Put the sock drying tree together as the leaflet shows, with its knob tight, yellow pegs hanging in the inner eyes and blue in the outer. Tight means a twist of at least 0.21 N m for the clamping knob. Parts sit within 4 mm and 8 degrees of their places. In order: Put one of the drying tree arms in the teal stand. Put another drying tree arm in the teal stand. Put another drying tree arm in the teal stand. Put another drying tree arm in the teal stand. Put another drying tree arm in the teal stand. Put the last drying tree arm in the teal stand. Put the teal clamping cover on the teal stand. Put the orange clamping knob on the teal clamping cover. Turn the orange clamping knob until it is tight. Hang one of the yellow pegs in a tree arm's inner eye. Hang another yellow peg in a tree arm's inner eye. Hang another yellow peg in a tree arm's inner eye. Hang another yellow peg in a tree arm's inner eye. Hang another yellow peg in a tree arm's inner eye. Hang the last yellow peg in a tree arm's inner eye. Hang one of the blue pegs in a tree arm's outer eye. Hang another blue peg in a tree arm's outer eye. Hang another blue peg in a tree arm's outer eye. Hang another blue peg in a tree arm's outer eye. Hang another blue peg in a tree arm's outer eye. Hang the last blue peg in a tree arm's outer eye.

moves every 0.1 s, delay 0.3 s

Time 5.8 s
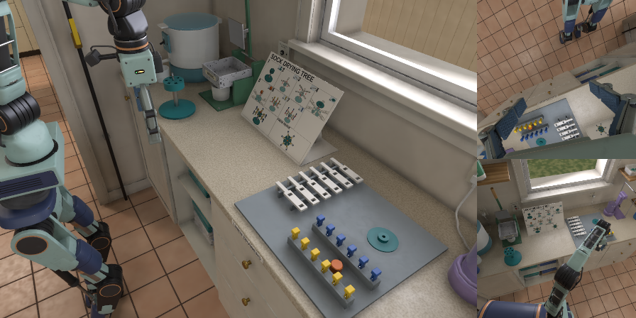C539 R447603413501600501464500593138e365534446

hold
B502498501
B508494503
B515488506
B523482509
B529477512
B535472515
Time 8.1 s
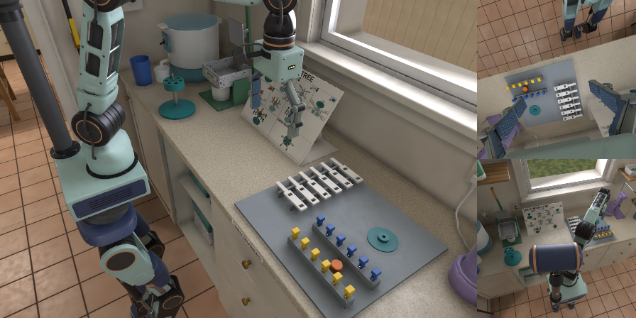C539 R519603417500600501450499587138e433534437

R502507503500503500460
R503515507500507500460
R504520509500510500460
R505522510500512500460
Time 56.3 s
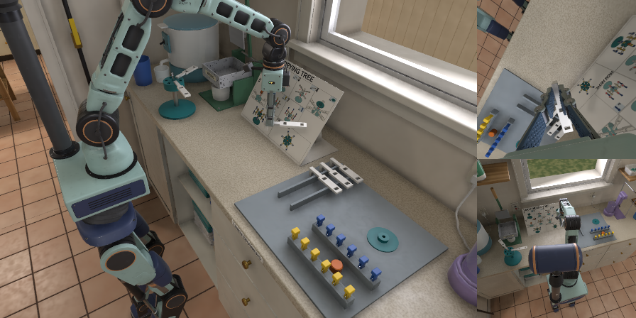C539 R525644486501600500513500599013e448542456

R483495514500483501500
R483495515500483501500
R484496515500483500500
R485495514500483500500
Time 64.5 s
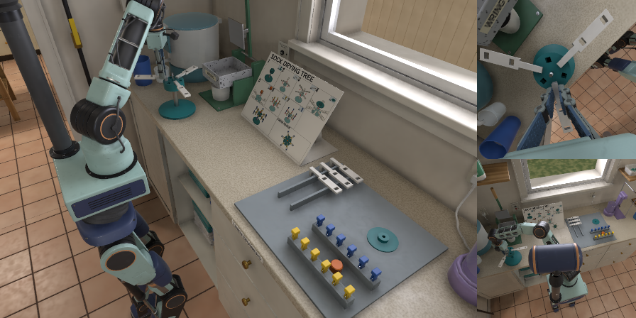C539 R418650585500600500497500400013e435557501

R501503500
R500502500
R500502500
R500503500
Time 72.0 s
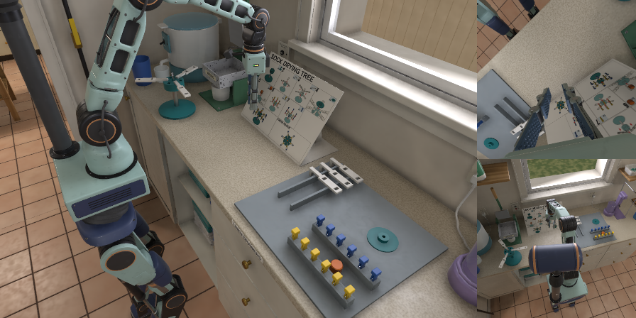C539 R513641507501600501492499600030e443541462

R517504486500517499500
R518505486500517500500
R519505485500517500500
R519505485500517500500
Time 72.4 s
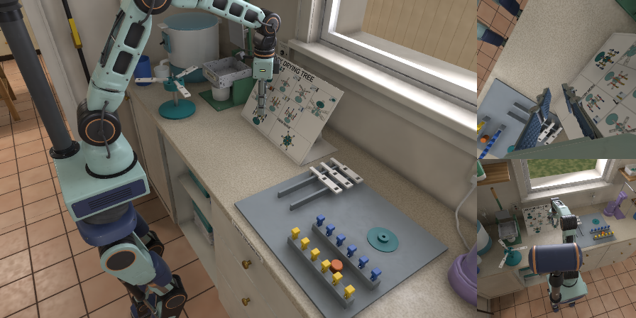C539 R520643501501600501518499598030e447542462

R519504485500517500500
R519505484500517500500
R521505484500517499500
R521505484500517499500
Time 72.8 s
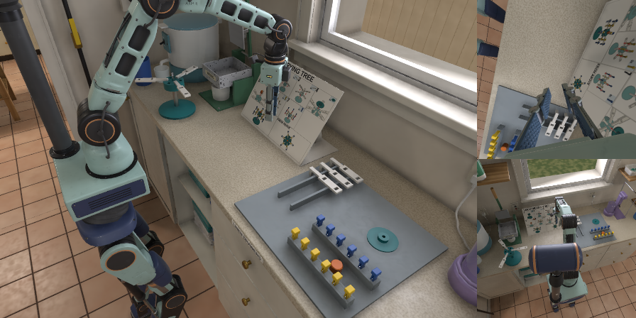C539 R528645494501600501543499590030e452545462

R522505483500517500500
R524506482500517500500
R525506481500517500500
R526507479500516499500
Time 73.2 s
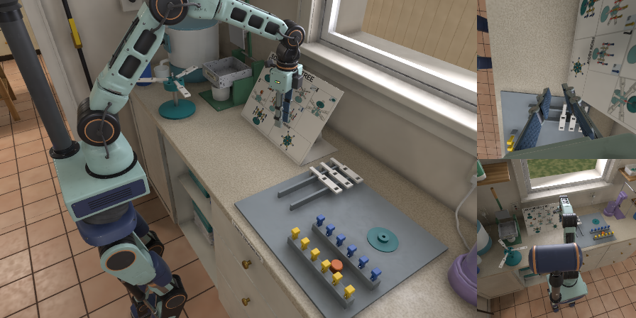C539 R537647487501600500565499576030e457549462

R529508477500515499500
R532513476500509500500
R533519474
R527528479
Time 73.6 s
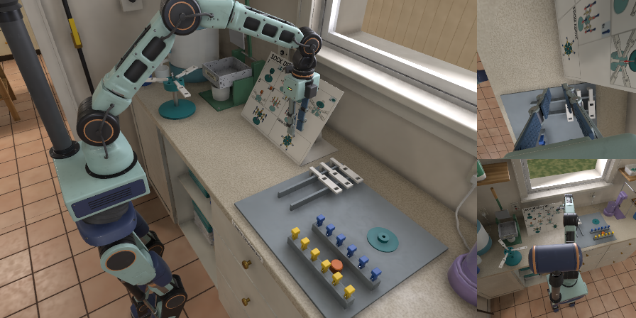C539 R548650478501600500582499557030e465556461

R521533484
R513534491
R507530496
R502523498
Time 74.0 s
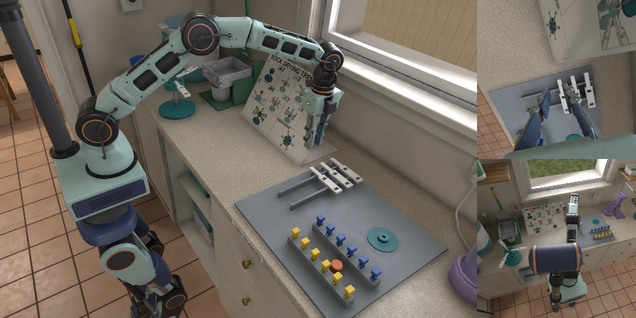C539 R561658468500600500587500550030e476568458

R501514500
R500508500
R499504500
R499502500
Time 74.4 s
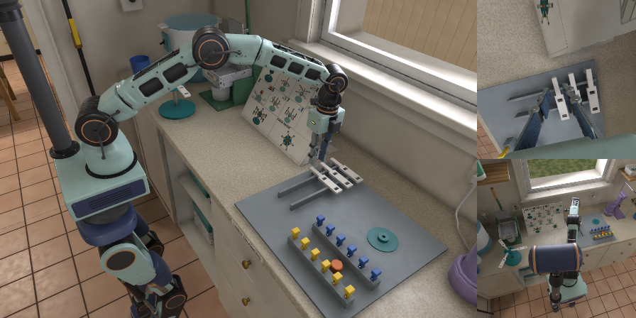C539 R565671465500600500587500550030e481575457

R500501501
hold
hold
hold
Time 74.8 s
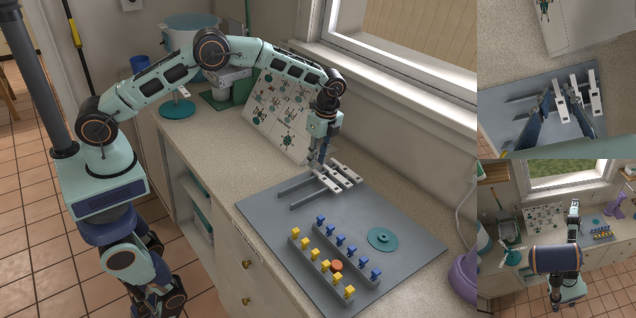C539 R564674465501600500587499550030e482576457

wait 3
R500505500
R499510500499500500500
R499513500
R499513500
R499511500
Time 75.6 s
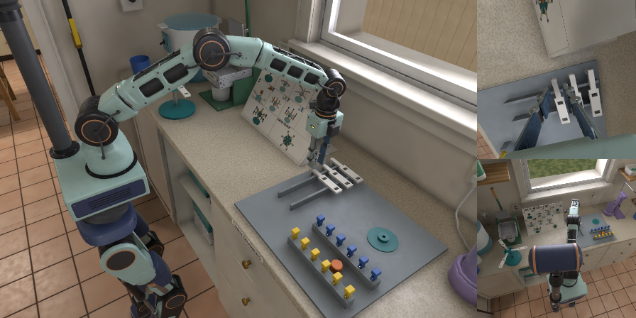C539 R564674465501600500587499550030e482576457

R499507500
R499504500
R500502500
hold
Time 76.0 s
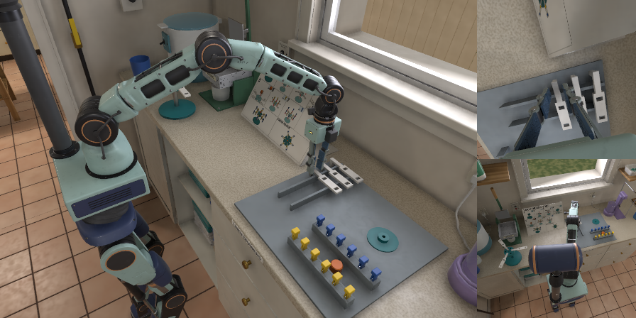C539 R564680465501600499587500550030e483578458

hold
hold
R500500500500500500470
hold
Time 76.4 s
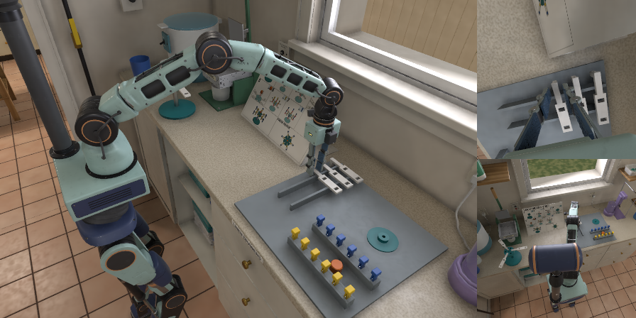C539 R564681465501600499587500550030e483578458

hold
hold
hold
hold
hold
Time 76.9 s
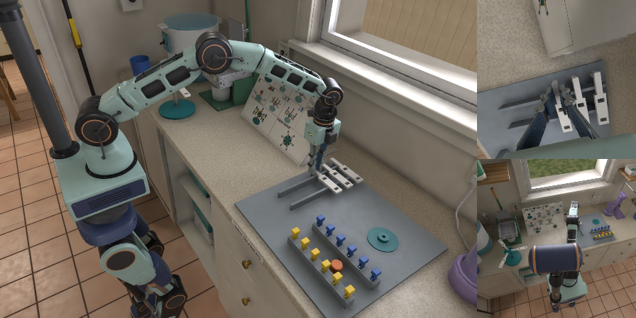C539 R564681465501600499587500550013e483578458

hold
R500493500
R500486500
R499478500
R499473501
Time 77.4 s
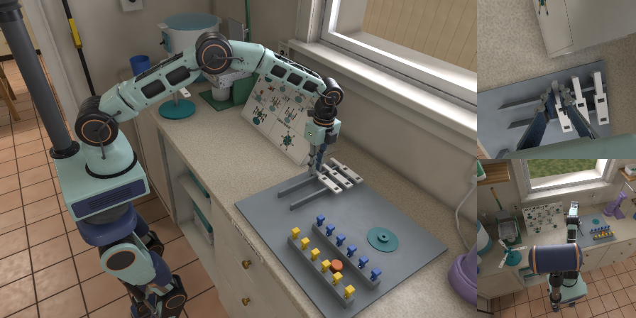C539 R564681465501600499587500550013e483578458

R497466502
R494462504
R487460509500496500500
R479464515500491500500
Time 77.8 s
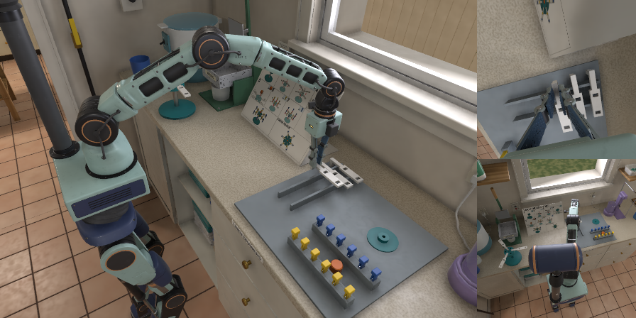C539 R564672465501600499587500550013e481574458

R473470520500487500500
R469478522500484501500e476474501
R468484523499483501500e477477500
R468489522499483501500e479480502
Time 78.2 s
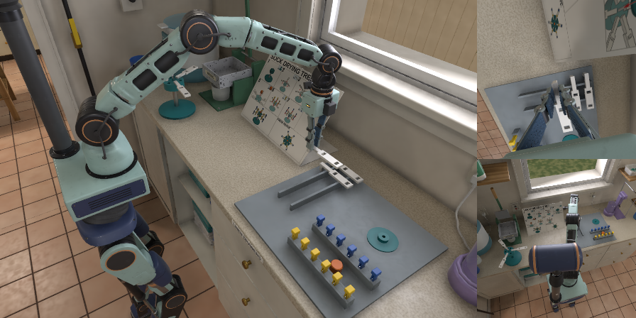C539 R558655469502600500583499556013e473564459

R470491522500483501500
R471492521500482501500
R472492519500483501500
R473492519500483501500
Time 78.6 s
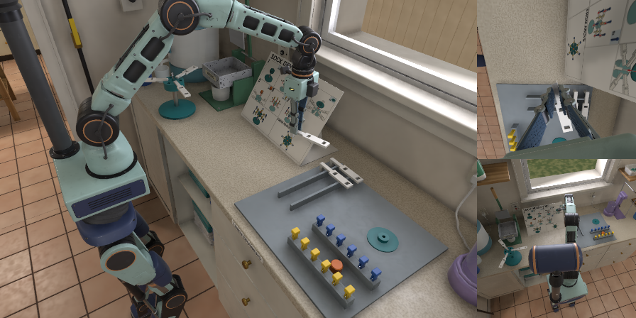C539 R545648479502600499567499574013e462553459

R474493519500483501500
R475493518500483501500
R475493518500483501500
R475493517500483500500
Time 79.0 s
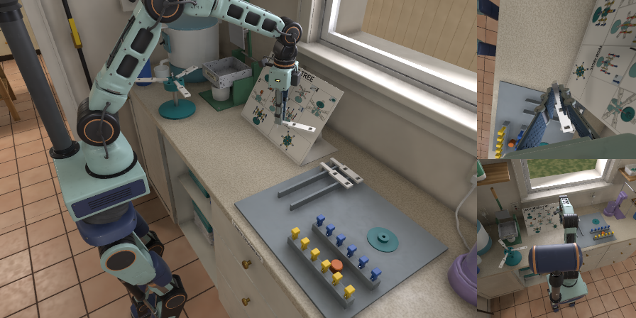C539 R532644488502600500545500589013e454546460

R476493516500483500500
R477493516500483501500
R477494517500483501500
R477494516500483501500
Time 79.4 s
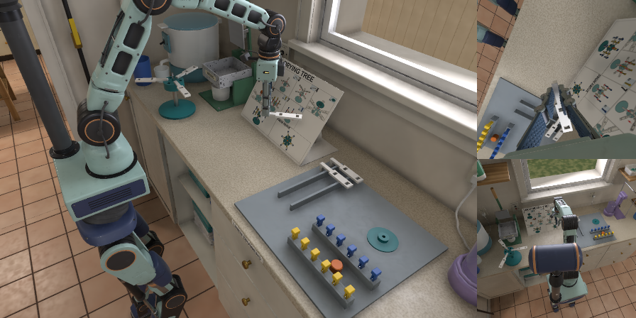C539 R522641496502600500520500598013e447542460

R477493516500483500500
R478494516500483500500
R478494517500483501500
R478495516500483501500
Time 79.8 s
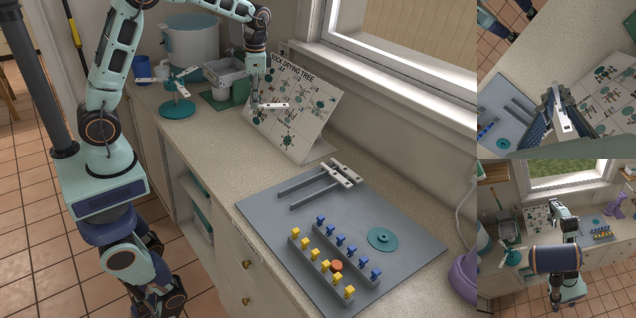C539 R512638504501600500494500600013e441539460

R478495517500483500500
R478495517500483500500
R478495518500483501500
R479495518500483501500
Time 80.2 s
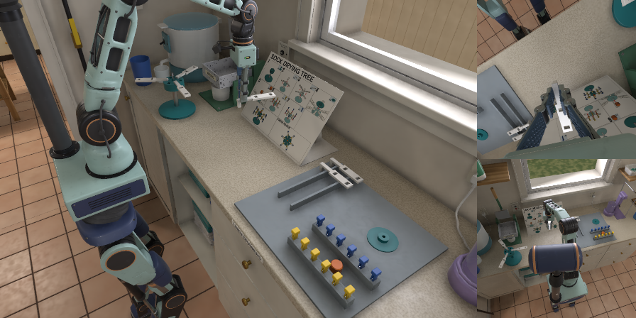C539 R502636511501600500468500595013e436537460

R479496518500483500500
R479496518501483500500
R479496518501483500500
R479497519500483501500
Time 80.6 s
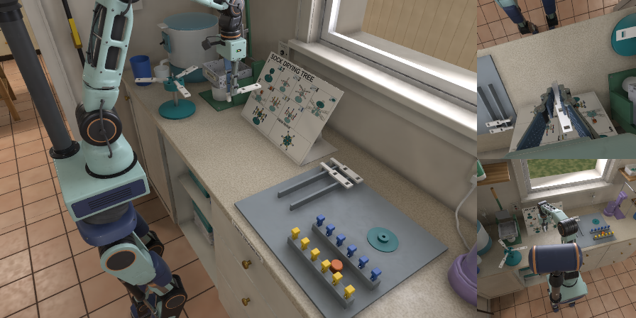C539 R493634519501600500445500583013e433536461

R480498519500483500500
R481498519500483500500
R480497520500483500500
R479497521500483500500
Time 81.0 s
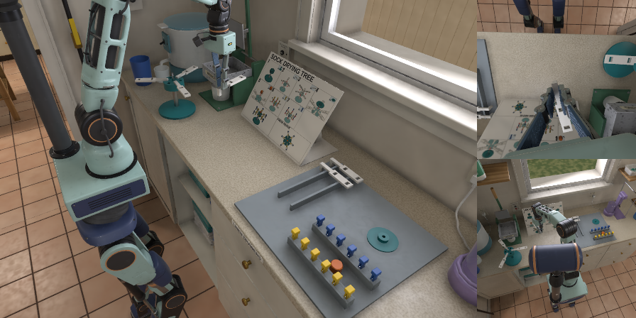C539 R483632527500600501425500566013e431535462

R479498521500483501500
R479499521500483501500
R479499522501483500500
R478499522501483500500
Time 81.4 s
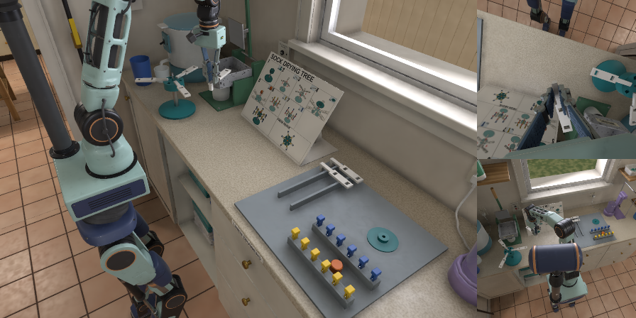C539 R474631536500600501410500544013e430536464

R477499523500483500500
R479500524500483500500
R478501525501483500500
R477501525501483500500
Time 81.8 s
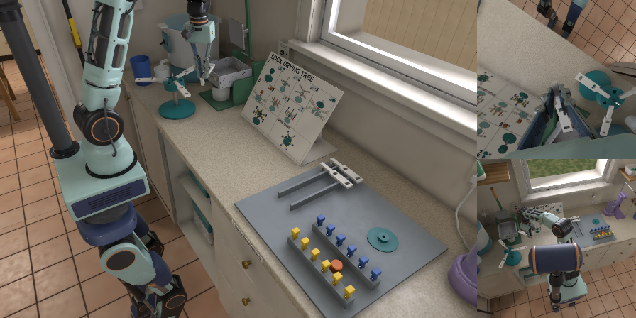C539 R465631546500600501402499519013e431537468

R476500527500483500500
R475500528500484500500
R474500530501483500500
R472500532501483500500
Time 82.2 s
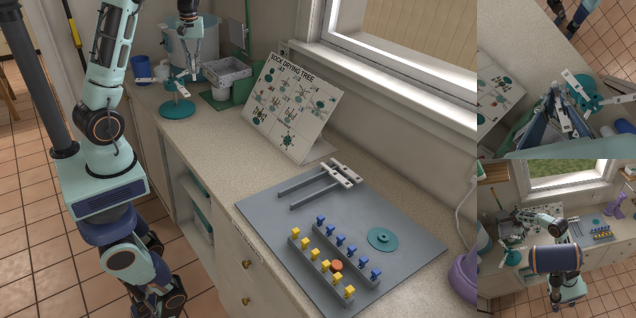C539 R455631557500600501400500493013e432540474

R471500534500483500500e504518528
R470501536500484500500
R470502536501490500500
R469503536501495500500
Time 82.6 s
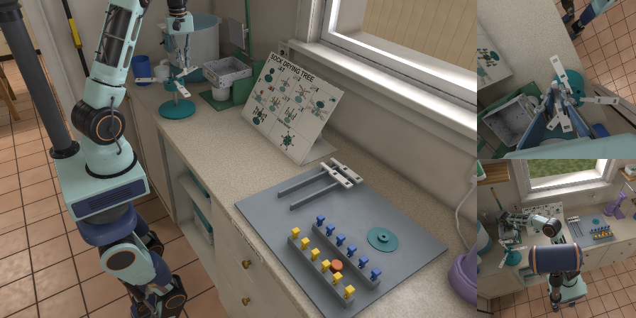C539 R444631570500600501405500468013e433545484

R473510532
R479518525
R486523515
R494523506
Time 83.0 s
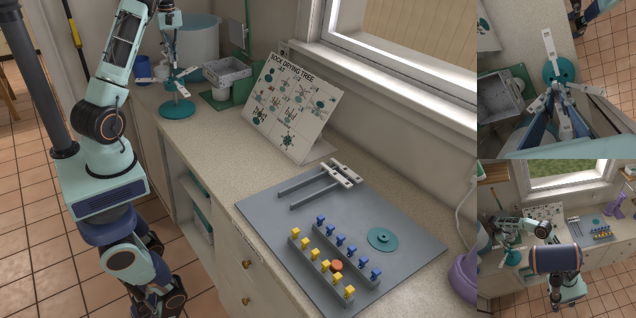C539 R430631586499600500412500452013e432554499

R499518501
R500512500
R500507500
R500505500
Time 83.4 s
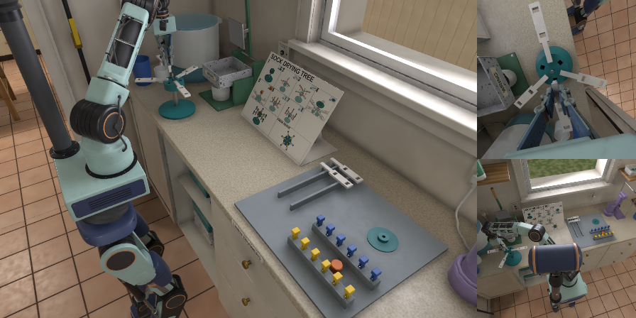C539 R424640594500600500412500452013e429561507

R501503500
hold
hold
hold
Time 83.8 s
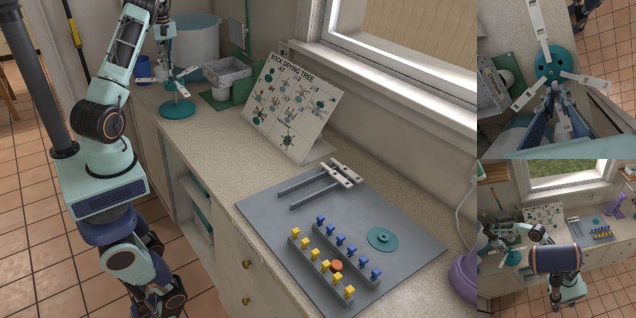C539 R424644594500600501412500452013e430561507

hold
R500501500
hold
R500502499
R500503499
R501503499
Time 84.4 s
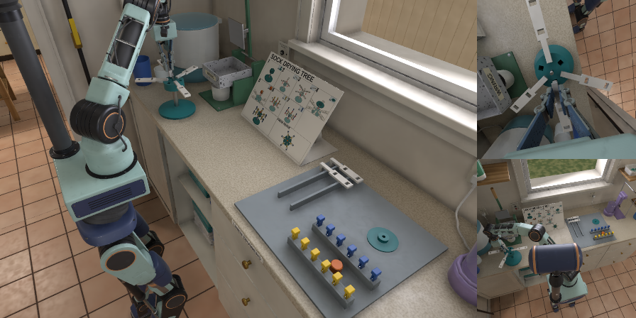C539 R424645594500600501412500452013e430561507

R501503500
R500503500
R499503500
hold
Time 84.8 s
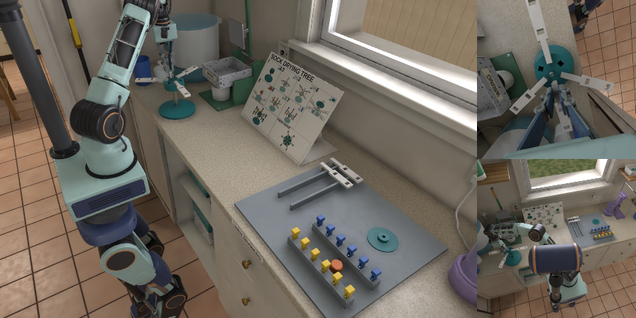C539 R424646594500600501412500452013e430561507

R501502499
hold
hold
hold
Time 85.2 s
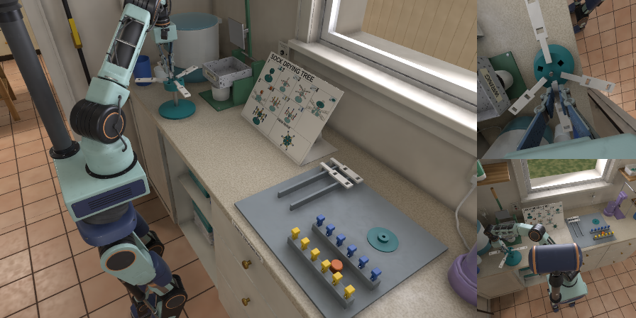C539 R424647594500600501412500452013e430561507

R501502499
R501505499
R501507499
R501507499
R500507499
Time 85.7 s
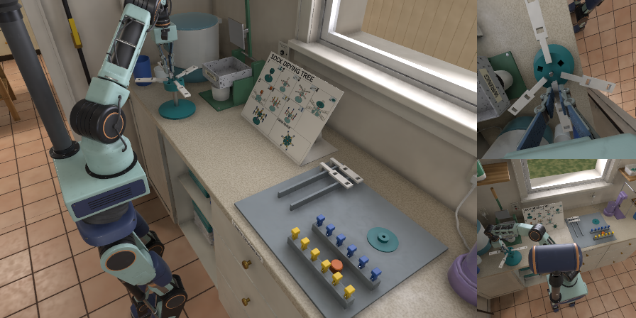C539 R424648594499600501412500452013e431561507

R500506499
R500505499
R501504499
R501504499
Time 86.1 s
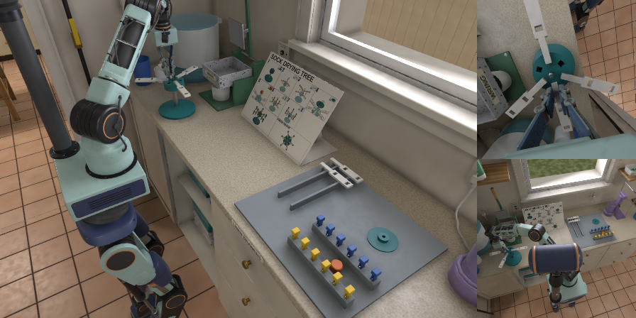C539 R424651594499600501412500452013e431562507

hold
hold
R501503500
hold
hold
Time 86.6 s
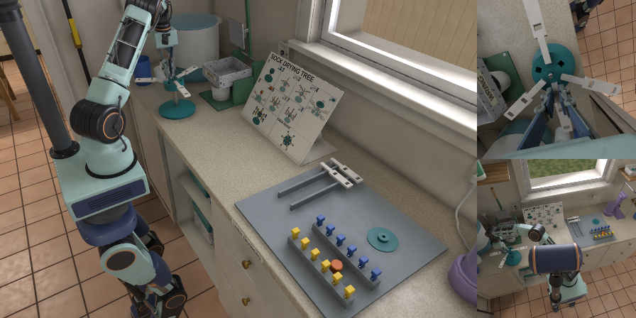C539 R424652594499600501412500452013e431563508

R501503499499500500517
hold
hold
hold
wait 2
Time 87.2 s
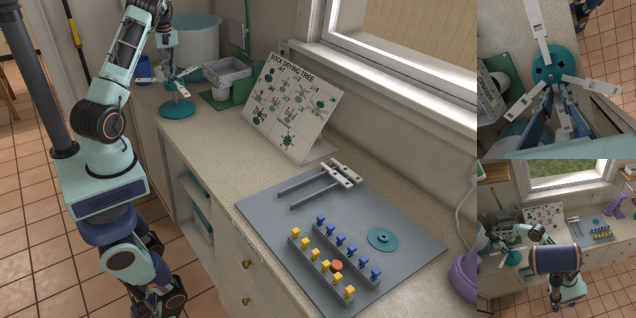C539 R424652594499600500412499452024e431563508

R499498501
R499492501
R500484501
R500478500
R500475500
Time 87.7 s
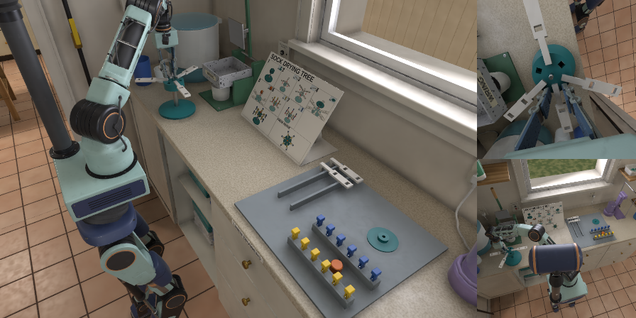C539 R424652593499600500412499452030e431563508

R500474500
R500475500
R500479500
R500485500
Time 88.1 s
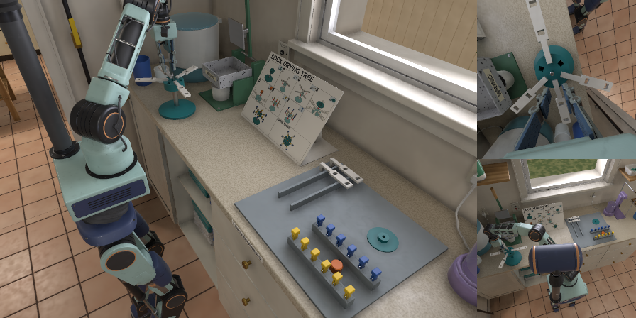C539 R424644594499600500412499452030e430561507

hold
hold
hold
hold
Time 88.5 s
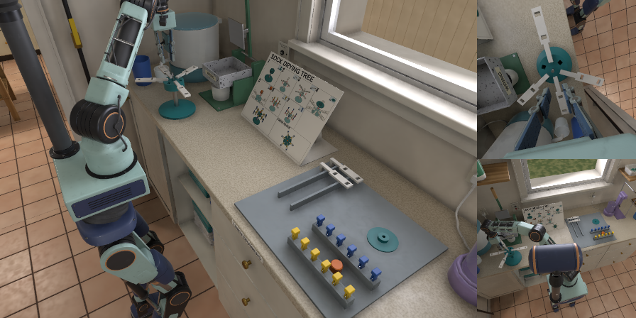C539 R424634594499600500412499452030e429559506

hold
B500496500
B501488499
B503480499
B505474499
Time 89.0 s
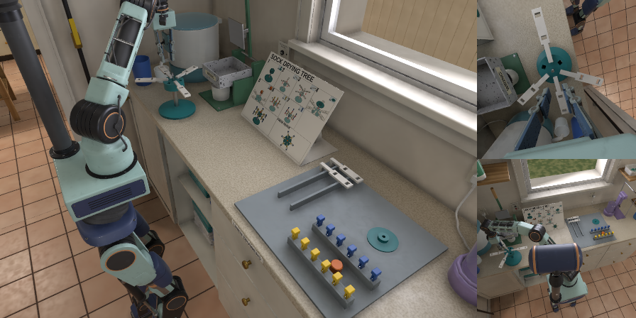C539 R424634594499600500412499452030e429560506

B505471499
B505470499
B504472499
B503477499
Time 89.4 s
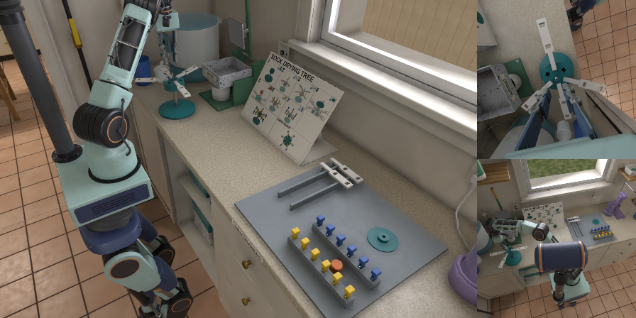C539 R429634588499600500412499452030e434560500

B502484499
B502492499
hold
hold
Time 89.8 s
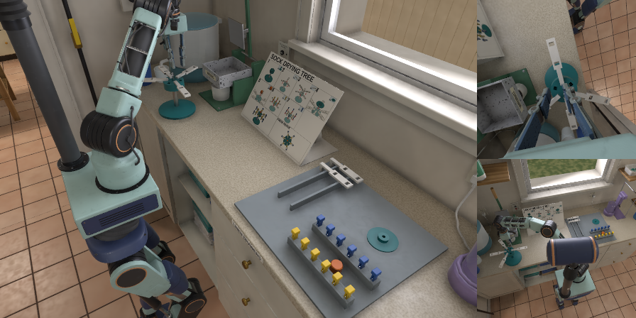C539 R438634578499600500412499453030e442560490

hold
hold
hold
R504500496500503500500
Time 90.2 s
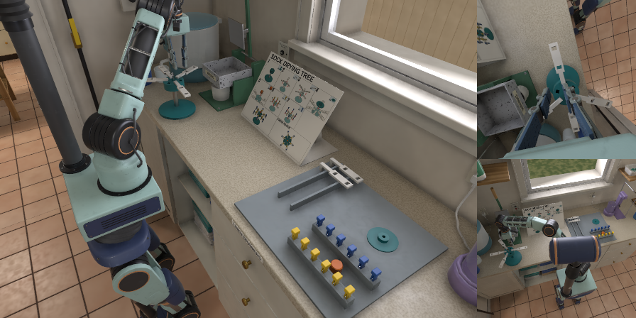C539 R439634576499600500412499453030e443559488

R509500492500506500500
R513500488500508500500
R515499486500510500500
R516500484500513500500
